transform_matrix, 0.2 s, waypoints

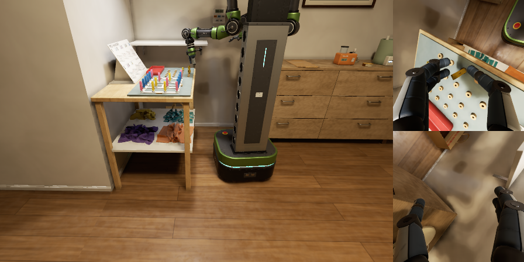R 391 36 969, 61 32 -73, 44 63 64, 126, tips 0 -75 146, 12 74 147, -12 74 147. L 254 419 857, 51 -11 -85, -85 -22 -48, 32, tips 0 25 146, 12 -24 147, -12 -24 147. Base. Camera -1490 520 1188, 88 -7 -48, -7 -100 0
right matrix: -0.659 0.442 0.609 0.391 0.712 0.627 0.316 0.036 -0.242 0.642 -0.728 0.969; gripper: 0.126; thumb: 0.000 -0.075 0.146; index: 0.012 0.074 0.147; middle: -0.012 0.074 0.147
left matrix: 0.134 -0.849 0.511 0.254 -0.970 -0.217 -0.107 0.419 0.201 -0.482 -0.853 0.857; gripper: 0.032; thumb: 0.000 0.025 0.146; index: 0.012 -0.024 0.147; middle: -0.012 -0.024 0.147
base: 0.000 0.000 0.000

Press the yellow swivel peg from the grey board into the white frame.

right matrix: -0.659 0.442 0.609 0.391 0.713 0.626 0.316 0.036 -0.242 0.642 -0.728 0.969
left matrix: 0.009 -0.926 0.377 0.252 -0.993 -0.054 -0.108 0.429 0.121 -0.373 -0.920 0.860
